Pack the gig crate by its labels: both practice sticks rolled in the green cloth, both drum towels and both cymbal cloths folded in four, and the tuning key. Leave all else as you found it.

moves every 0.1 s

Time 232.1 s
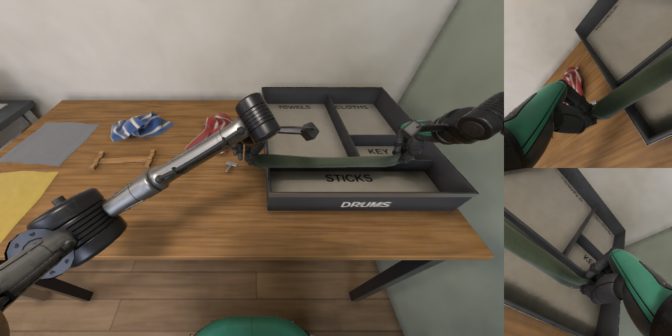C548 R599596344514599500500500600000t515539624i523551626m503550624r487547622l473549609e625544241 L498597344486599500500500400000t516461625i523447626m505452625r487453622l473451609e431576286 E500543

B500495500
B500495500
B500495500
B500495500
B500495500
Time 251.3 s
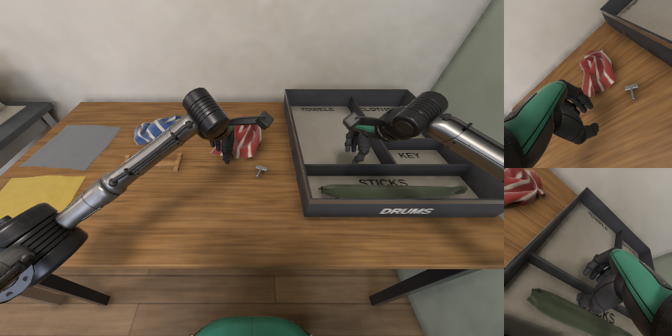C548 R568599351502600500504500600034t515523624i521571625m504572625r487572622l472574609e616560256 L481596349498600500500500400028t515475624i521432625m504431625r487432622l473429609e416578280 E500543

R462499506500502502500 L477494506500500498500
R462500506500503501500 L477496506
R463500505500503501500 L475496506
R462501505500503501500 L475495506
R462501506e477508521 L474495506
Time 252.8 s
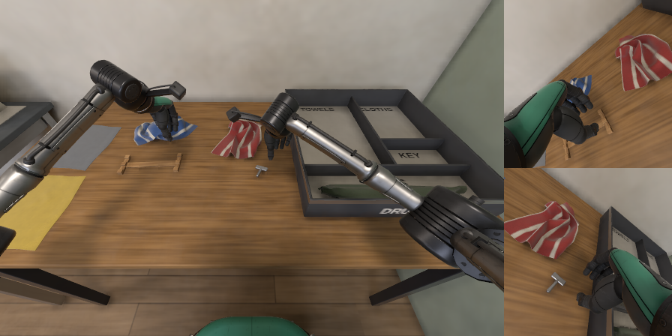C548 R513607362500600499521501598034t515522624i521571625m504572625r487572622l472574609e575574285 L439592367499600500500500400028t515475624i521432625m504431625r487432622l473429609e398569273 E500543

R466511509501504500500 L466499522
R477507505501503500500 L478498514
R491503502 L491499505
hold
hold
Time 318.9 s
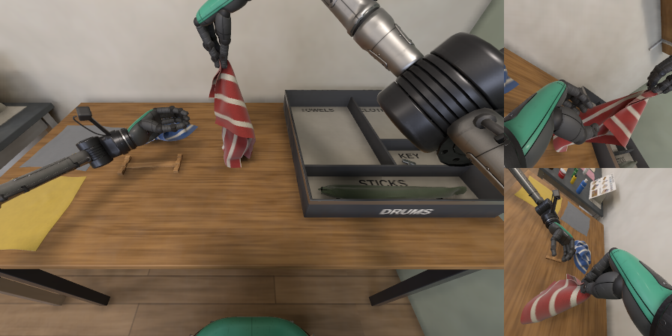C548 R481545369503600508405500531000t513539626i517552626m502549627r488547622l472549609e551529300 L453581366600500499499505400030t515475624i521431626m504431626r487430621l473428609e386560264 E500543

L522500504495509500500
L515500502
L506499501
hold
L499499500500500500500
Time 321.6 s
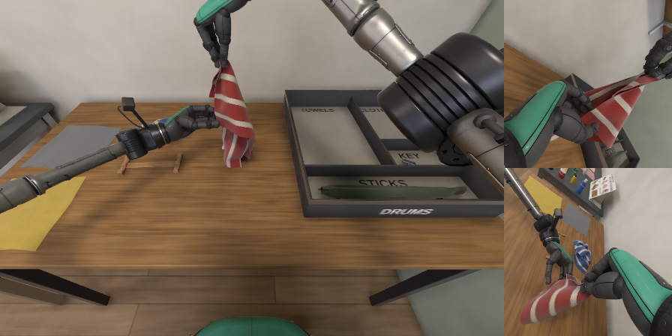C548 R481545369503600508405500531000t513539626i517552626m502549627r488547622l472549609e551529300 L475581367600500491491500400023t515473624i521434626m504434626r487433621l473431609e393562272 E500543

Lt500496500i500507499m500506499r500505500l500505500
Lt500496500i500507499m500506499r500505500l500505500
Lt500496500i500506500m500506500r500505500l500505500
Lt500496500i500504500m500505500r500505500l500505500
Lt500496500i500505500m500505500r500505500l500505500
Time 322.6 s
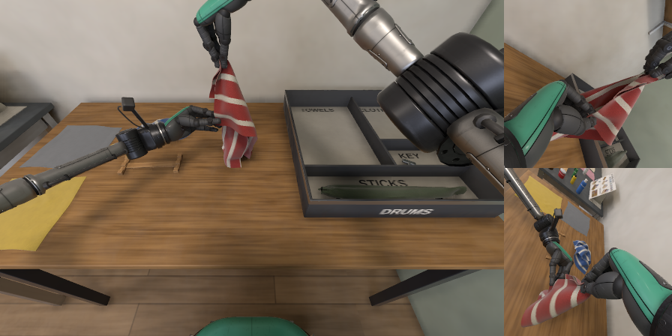C548 R481545369503600508405500531000t513539626i517552626m502549627r488547622l472549609e551529300 L475581367600500491491500400000t515462625i521449626m504450626r487449622l472448610e393562272 E500543

Li500503499m500502499r500505500
Lt501487495i499508497m501505497
Lt502479491i498513495m501508496
Lt503471489i498515494m501509496
hold
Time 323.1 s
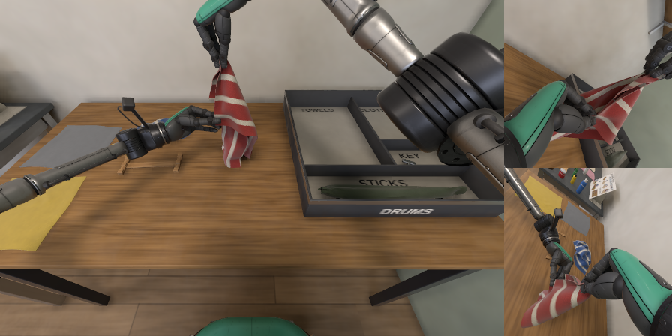C548 R481545369503600508405500531000t513539626i517552626m502549627r488547622l472549609e551529300 L475581367600500491491500400000t515461626i521451625m504451626r487453622l472451609e393562272 E500543

Lm501508496
hold
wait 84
L499499499500499500500
R501500499500501500500 L492498498502494500500
R501501499499501500500 L485497497503488500500
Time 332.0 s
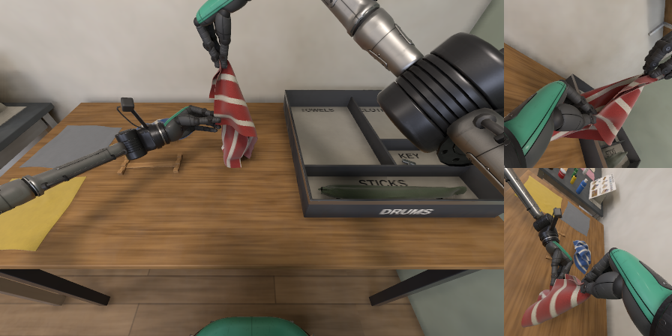C548 R481545369503600508405500531000t513539626i517552626m502549627r488547622l472549609e551529300 L475580367600500492492501400000t515459626i523450626m504451627r487454622l472451609e392562271 E500543

R501503499499501500500 L480496495505485500500
R500503498499501501500 L480493495505485500500
R501503499499502501500 L481493495506485501500
R502502499 L483492496506486502500
R502502499499501500500 L484492496507487503500
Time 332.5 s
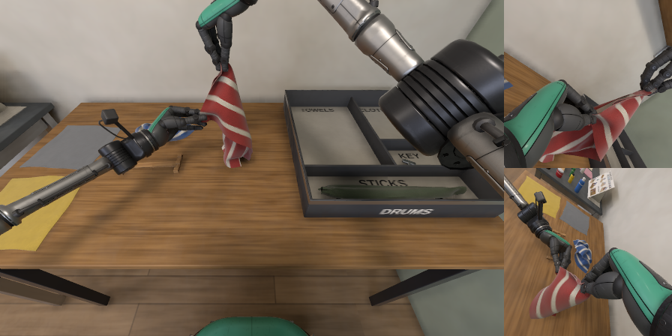C548 R482546369502600506406500534000t513539626i517552626m502549627r488547622l472549609e553531300 L464577366598501520519510402000t515459626i523450626m504451627r487454622l472451609e386569258 E500543

R501502498498501500500 L484490497507487504500
R501503498 L485490497507487505500
R501504499499501500500 L485488496507488506500
R502504499499501501500 L486487496508488507500
R503504499498501501500 L487485496508488509500
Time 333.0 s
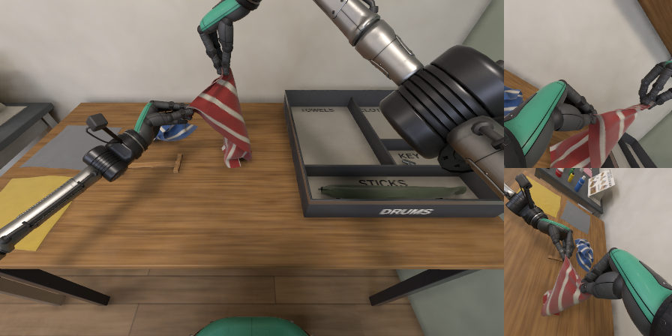C548 R482548368502600504406500535000t513539626i517552626m502549627r488547622l472549609e554532300 L456572365591507541538525411000t515459626i523450625m504451627r487454622l472451609e388578247 E500543

R503504499 L488485496507489510500
R503504499499501500500 L488482496507490512500
R503504498499502500500 L489482497506491513500
R503503498 L490481497504492514500
R502502499498501501500 L492482496503493514500
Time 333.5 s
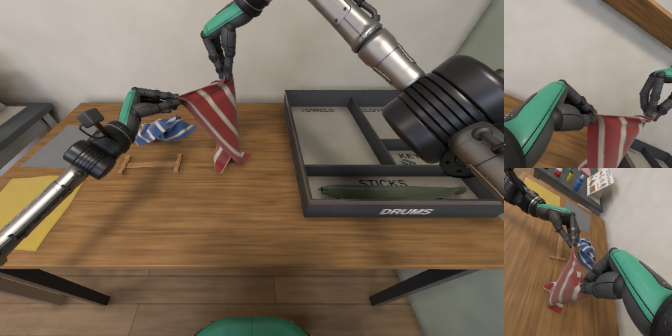C548 R483550367501600502407500537000t513540626i517552626m502549627r488547622l472549609e555534300 L450564364580520557545543422000t515459626i523450625m504451627r487454622l472451609e389581242 E500543

R502501500 L494481495502495513500
R502500499498501500500 L498481496501497513500
R502499499499501500500 L500479498499498513500
R502499498499501500500 L500478498498499514500e477460510
R502499498499501500500 L500477497498500513500e477455509
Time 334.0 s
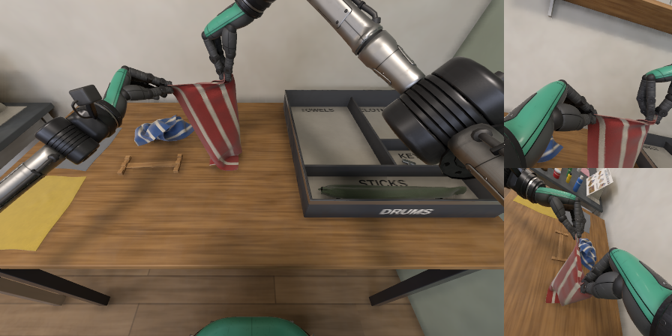C548 R483550366499600499408500538000t513540626i517552626m502549627r488547622l472549609e556534300 L449555363569538561538553424000t515459626i523450626m504451627r487454622l472451609e381569244 E500543

R501498498498501500500 L500477497497500513500e481455508
R501497498498501500500 L500476497496500513500e486459508
R501498498499501500500 L500476497495500513500e490464508
R502500497499501500500 L500477497495500513500
R503499498499501501500 L499476497495500513500
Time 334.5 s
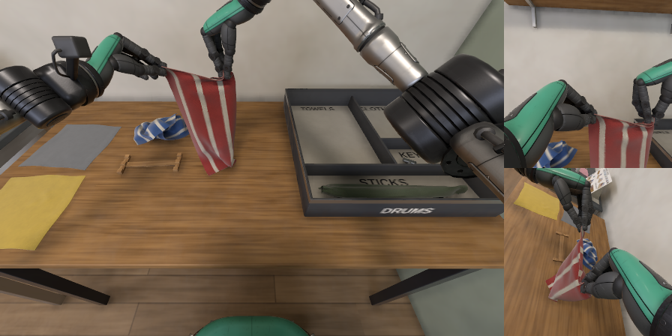C548 R483549365498600497408500540000t513540626i517552626m502549627r488547622l472549609e556534300 L450544361559556559526556421000t515459626i523450626m504451627r487454622l472451609e375551249 E500543

R503499498498501500500 L499477497495499513500
R503499498498501500500 L500477498494498512500
R503499498 L501477498494498512500
R504501498499501500500 L503477499494497512500
R504502498499502499500 L504478499495497512500
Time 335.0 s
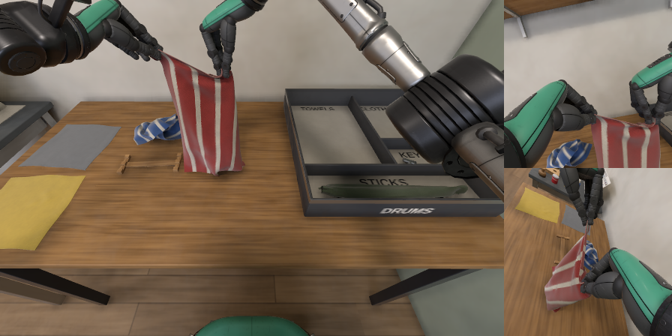C548 R483547363496600495409499541000t513540626i517552626m502549627r488547622l472549609e557534300 L451535360543572554516552416000t515459626i523450626m504451627r487454622l472451609e378547257 E500543

R505502498 L507477499495497511500
R504502498499501499500 L508477499494496511500
R504502498498501499500 L509476499494496511500
R504503497 L509477499494496510500
L505483500497497506500
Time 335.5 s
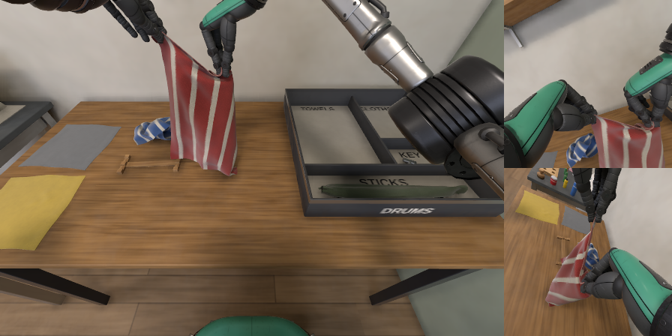C548 R483546362495600493409499542000t513540626i517552626m502549627r488547622l472549609e558534300 L455527359525584547511546412000t515459626i523450626m504450627r487454622l472451609e386543272 E500543

L500489500
hold
hold
hold
L497493500
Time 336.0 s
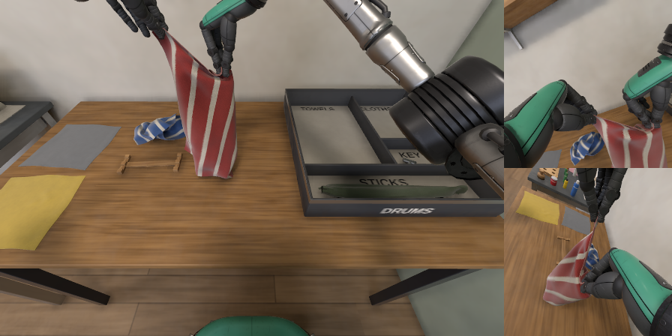C548 R483546361495600493409499542000t513540626i517552626m502549627r488547622l472549609e558534300 L456526359523586547511545412000t515460626i523450626m504450627r487454622l472451609e388542274 E500543

hold
hold
hold
hold
R503505501m502491495
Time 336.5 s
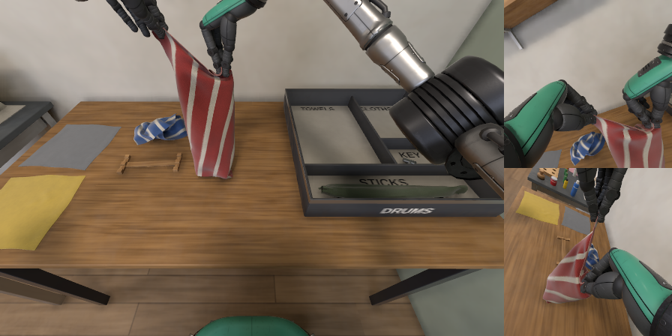C548 R483546361495600493409499542000t513540626i517552626m502549627r488547622l472549609e558534300 L456526359523586547511545412000t515460626i523450626m504450627r487454622l472451609e388542274 E500543

R502505501t503520493i503489496m502497497r499505501l499504500
Rt502501498i504503500m501511500r500511501l498513501
R501504500t501487498i502515500m501515499r499520500l500520501
Rt500484498i501517499m500519500r500514499l501514500
R499499499i500516497m500511499r501508499
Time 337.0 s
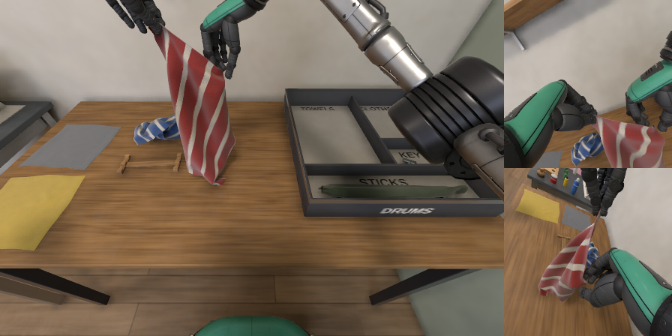C548 R483547362496600492410500543019t515530624i521563626m504564626r487565622l471568610e557534300 L455525359523585547512546412000t515459626i523450626m504450627r487454622l472451609e387542274 E500543

R498498499t500494500i500507499r501505500l501504499
R498498500i500501500r500504500
R498499500
hold
hold
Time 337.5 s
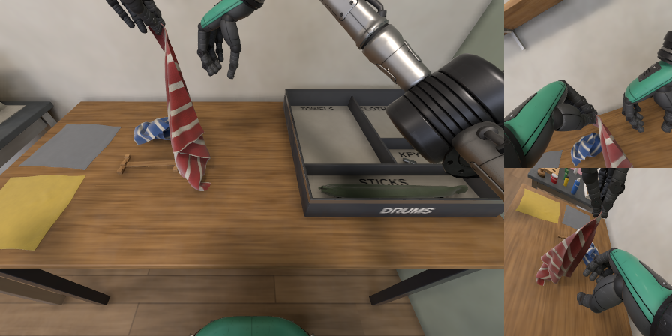C548 R482547362497600492409500542031t515524624i521570625m504569625r487570622l472571609e556534300 L455525359523585547512546412000t515459626i523450626m504450627r487454622l472451609e387542274 E500543

hold
hold
R503494500500501500500
R507489500500502500500
R510487500500504501500
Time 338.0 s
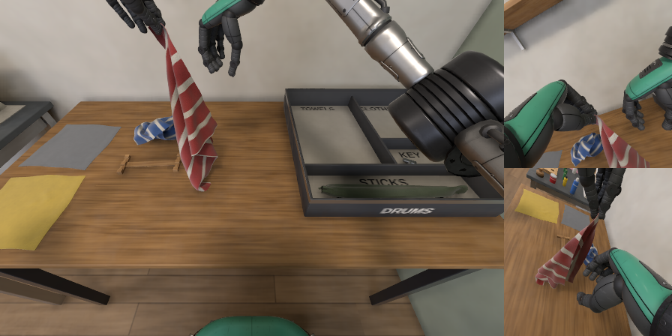C548 R484545362497600492410500544031t515524624i521570625m504569625r487570622l472572609e557533300 L455525359523585547512546412000t515459626i523450626m504450627r487454622l472451609e387542274 E500543

R511491500500504501500
R514495499500505501500
R517499499499506502500
R521502498499508505500e528511496
R523503497499509507500
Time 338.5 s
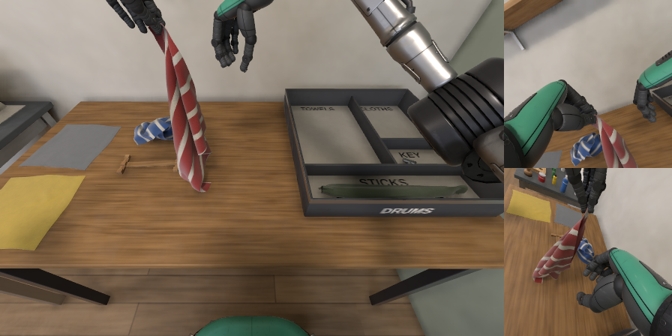C548 R491543361492599492415497552031t515524624i521570625m504569625r487570622l472572609e565535299 L455525359523585547512546412000t515459626i523450626m504450627r487454622l472451609e387542274 E500543

R526504496500511509500
R526504495500512511500
R527506495500512512500
R526507493500512513500
R525509492500513513500
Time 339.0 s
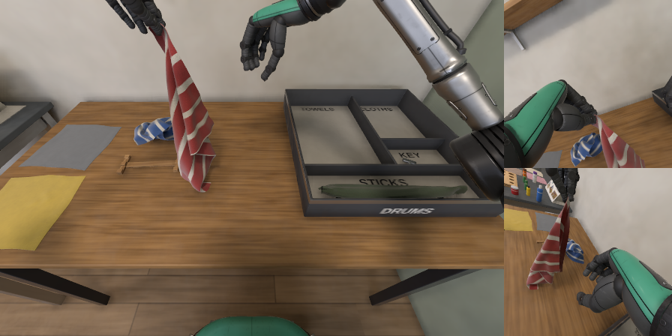C548 R503545359472596497429482568031t515524624i521570625m504569625r487570622l472572609e584547293 L455525359523585547512546412000t515459626i523450626m504450627r487454622l472451609e387542274 E500543

R523509492501513513500
R520509493501512513500
R517509493501511513500
R515509493502510512500
R513510494502509512500
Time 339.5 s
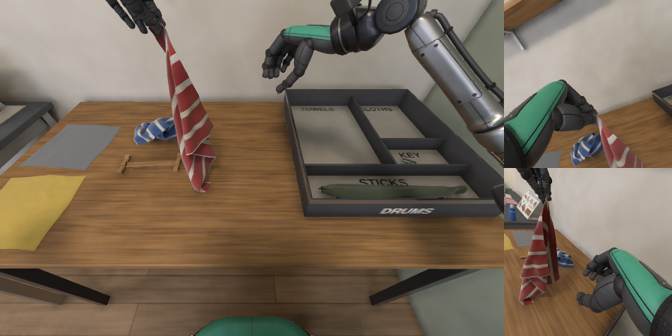C548 R511549356454588506449468580031t515524624i521570625m504569625r487570622l472572609e598558280 L455525359523585547512546412000t515459626i523450626m504450627r487454622l472451609e387542274 E500543

R511511494502510512500
R510512494502510512500
R509513493502510512500e517511473
R509513493502510512500
R508515493503510512500
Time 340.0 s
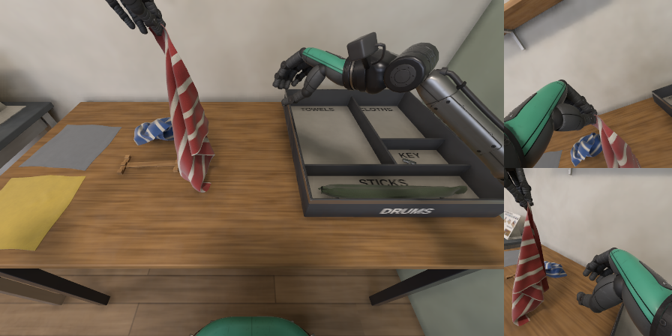C548 R517555353437575520474455585031t515524624i521570625m504569625r487570622l472572609e607565267 L455525359523585547512546412000t515460626i523450626m504450627r487454622l472451609e387542274 E500543

R508516493503511512500
R507518492503511513500
R507518491503511513500
R505519491503510513500
R504519491503511513500
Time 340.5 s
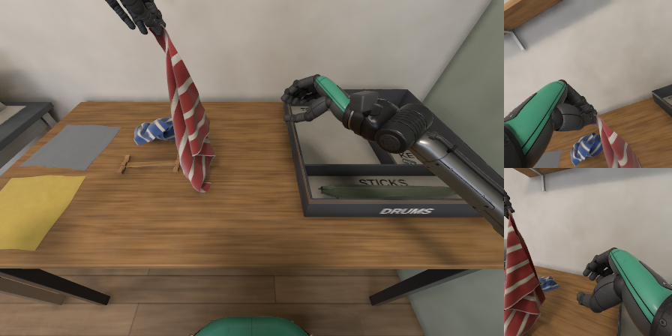C548 R520563350428559537500447585031t515524624i521570625m504569625r487570622l472572609e608576252 L455525359523585547512546412000t515460626i523450626m504450627r487454622l472451609e387542274 E500543

R504521492503511513500
R503522492503512513500
R502523492503512513500
R501522493502511513500
R500515495501507508500
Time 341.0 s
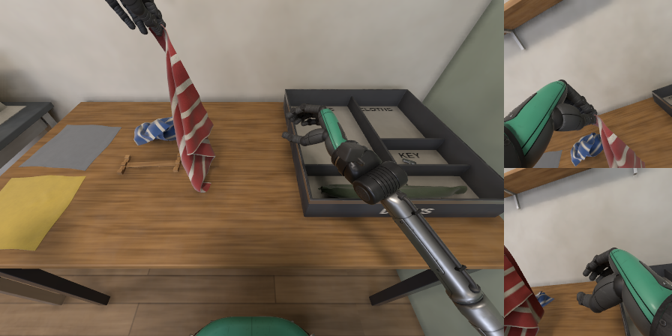C548 R521573346425539553529447580031t515524624i521569625m504569625r487570622l472572609e591597233 L455525359523585547512546412000t515460626i523450626m504450627r487454622l472451609e387542274 E500543

hold
R500501500500501500500
hold
hold
hold
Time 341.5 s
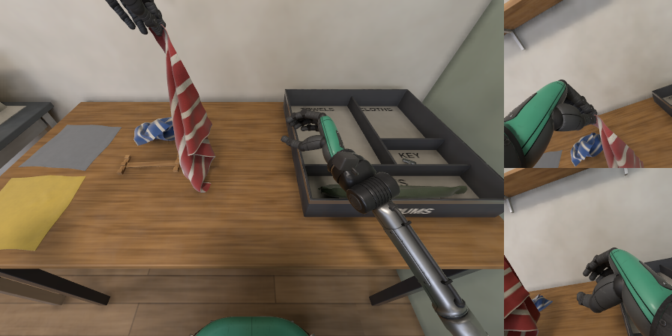C548 R521575346426537556533447579031t515524624i521569625m504569625r487570622l472572609e587599230 L455525359523585547512546412000t515460626i523450626m504450627r487454622l472451609e387542274 E500543

hold
hold
hold
hold
hold
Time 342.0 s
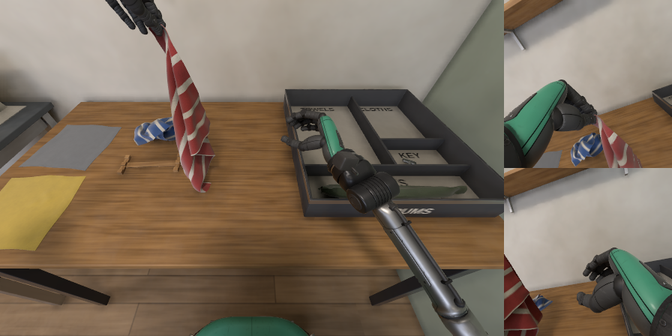C548 R521575346426537556533447579031t515524624i521569625m504569625r487570622l472572609e587599230 L455525359523585547512546412000t515460626i523450626m504450627r487454622l472451609e387542274 E500543

hold
hold
hold
hold
hold
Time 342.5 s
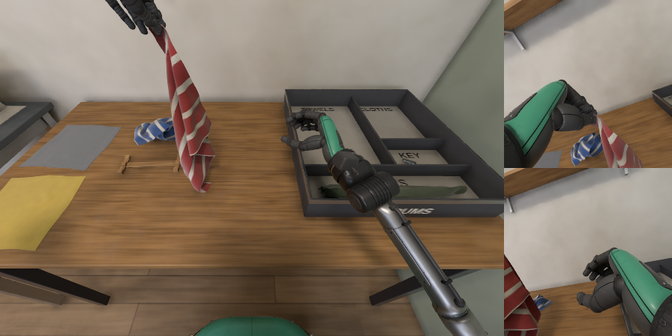C548 R521575346426537556532447579031t515524624i521569625m504569625r487570622l472572609e587599230 L455525359523585547512546412000t515460626i523450626m504450627r487454622l472451609e387542274 E500543

hold
hold
hold
hold
hold
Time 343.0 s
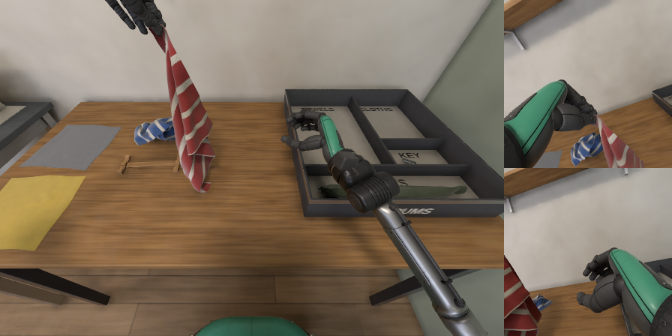C548 R521575346426537556532447579031t515524624i521569625m504569625r487570622l472572609e587599230 L455525359523585547512546412000t515460626i523450626m504450627r487454622l472451609e387542274 E500543

hold
hold
hold
hold
hold
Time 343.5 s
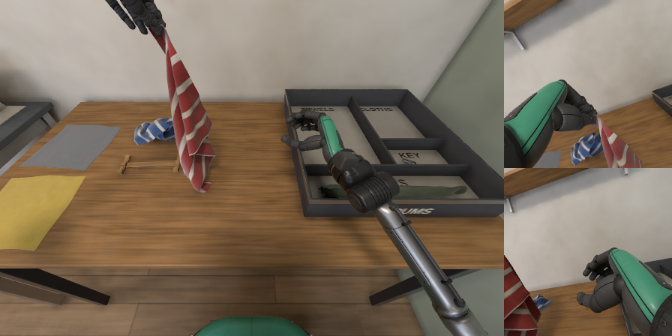C548 R521575346426537556532447579031t515524624i521569625m504569625r487570622l472572609e587599230 L455525359523585547512546412000t515460626i523450626m504450627r487454622l472451609e387542274 E500543

hold
hold
hold
hold
hold
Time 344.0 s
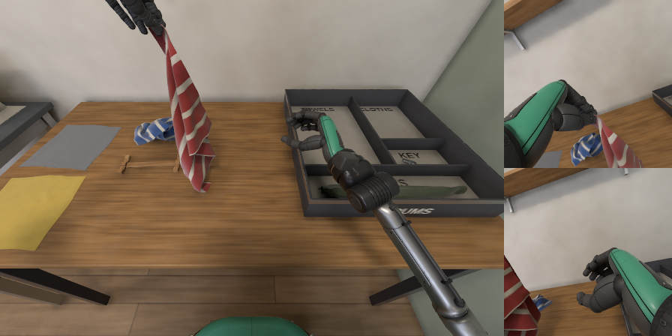C548 R521575346426537556532447579031t515524624i521569625m504569625r487570622l472572609e587599230 L455525359523585547512546412000t515460626i523450626m504450627r487454622l472451609e387542274 E500543

hold
hold
hold
hold
hold
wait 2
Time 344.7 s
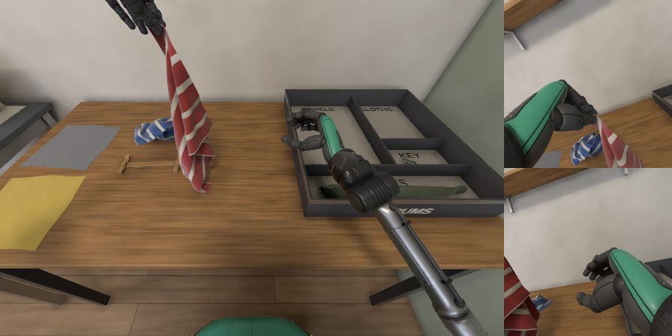C548 R521575346426537556532447579031t515524624i521569625m504569625r487570622l472572609e587599230 L455525359523585547512546412000t515460626i523450626m504450627r487454622l472451609e387542274 E500543

hold
hold
hold
hold
hold
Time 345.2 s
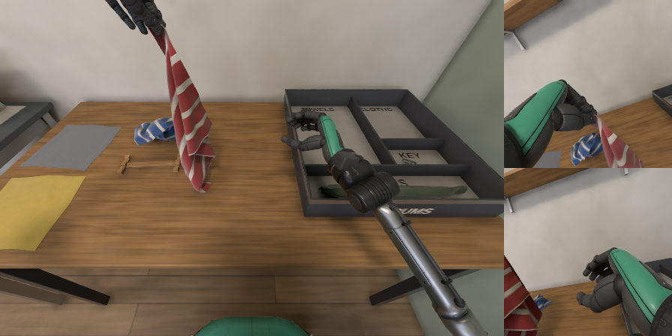C548 R521575346426537556532447579031t515524624i521569625m504569625r487570622l472572609e587599230 L455525359523585547512546412000t515460626i523450626m504450627r487454622l472451609e387542274 E500543

hold
hold
hold
hold
hold
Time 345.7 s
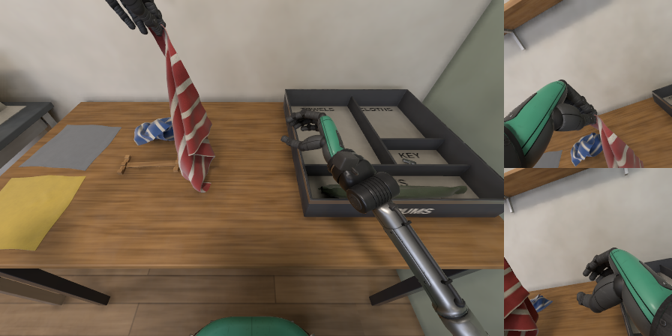C548 R521575346426537556532447579031t515524624i521569625m504569625r487570622l472572609e587599230 L455525359523585547512546412000t515460626i523450626m504450627r487454622l472451609e387542274 E500543

hold
hold
hold
hold
hold
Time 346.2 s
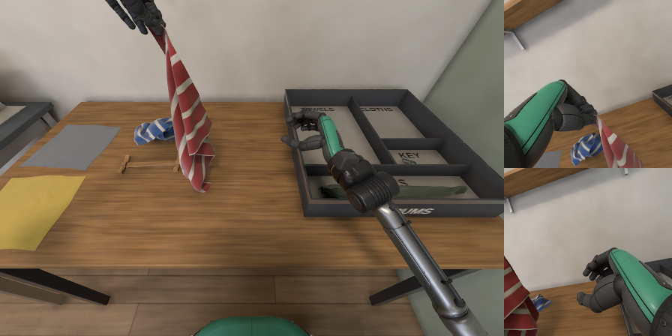C548 R521575346426537556532447579031t515524624i521569625m504569625r487570622l472572609e587599230 L455525359523585547512546412000t515460626i523450626m504450627r487454622l472451609e387542274 E500543

hold
hold
hold
hold
hold
